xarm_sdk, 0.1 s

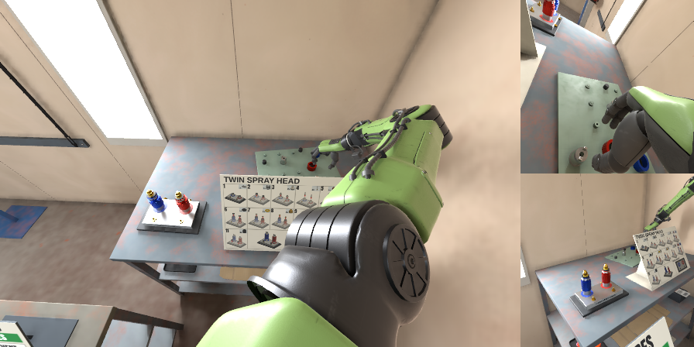R 246 -684 982, 0 -1 -100, 99 12 0, 49, tips 15 15 124, 24 79 125, 7 79 125, -10 41 66. Base. Head -52 50. Camera 97 -61 1612, 39 -51 -77, -79 -61 0
arm.set_servo_cartesian([246.3, -684.0, 981.9, 180.0, 0.5, 97.0])
arm.set_gripper_position(433)
arm.move_thumb(14.7, 14.9, 124.2)
arm.move_index(24.0, 78.7, 125.4)
arm.move_middle(6.5, 79.0, 125.0)
arm.move_ring(-9.9, 40.5, 66.0)
base.move(0.0, 0.0, 0.0)
head.move(-52.1, 50.0)

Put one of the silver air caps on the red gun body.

arm.set_servo_cartesian([246.9, -685.0, 957.6, 180.0, 0.2, 97.2])
arm.set_gripper_position(432)
arm.move_thumb(14.9, 15.5, 124.2)
arm.move_index(24.0, 78.9, 125.4)
arm.move_middle(6.7, 78.4, 124.8)
arm.move_ring(-9.9, 40.5, 65.8)
